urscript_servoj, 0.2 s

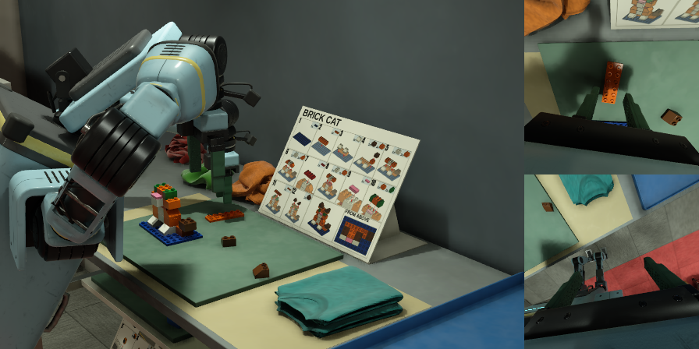R joints 28 125 47 119 -39 101 -129, 317 -294 1139, 0 0 -100, 0 -100 0, 110. L joints 131 50 -99 93 -84 88 43, 557 301 872, 0 0 -100, 0 -100 0, 44. Torso joints 328. Base. Camera -134 -1663 1613, 36 88 -31, 92 -38 -1
servoj([0.4815, 2.1774, 0.8152, 2.0821, -0.6875, 1.7633, -2.2501]) # right
rq_move(0) # right
servoj([2.2839, 0.8737, -1.7213, 1.6305, -1.4748, 1.5288, 0.7455]) # left
rq_move(154) # left
set_torso([0.328])
set_base([0.000, 0.000, 0.0000])

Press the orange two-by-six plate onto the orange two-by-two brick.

servoj([2.2593, 0.8711, -1.7285, 1.6273, -1.4913, 1.5035, 0.8062]) # left
set_base([0.000, 0.000, -0.0002])
